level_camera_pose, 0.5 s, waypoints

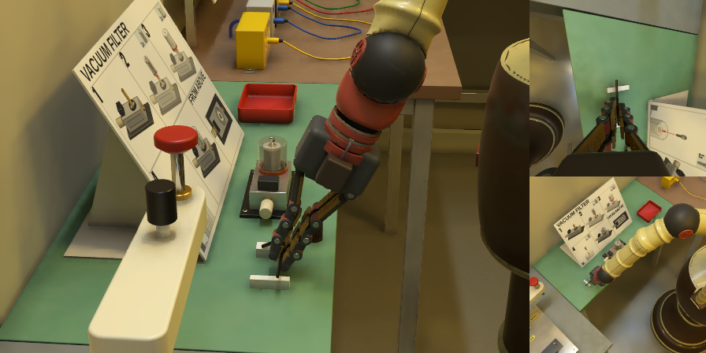R 18 581 970, -43 90 7, -90 -43 10, 3. Camera 616, 0 44 90, 100 1 0
R505645492457590507410457510003

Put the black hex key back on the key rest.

R505647492457590507410457510000
